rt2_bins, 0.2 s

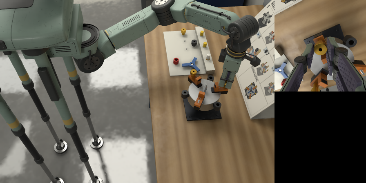R 752 -172 159, 0 0 -100, -43 -90 0, 23. Base. Camera 409 -854 1009, 1 61 -79, 100 -6 -4

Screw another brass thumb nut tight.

0 128 128 129 128 128 125 224 128 128 128
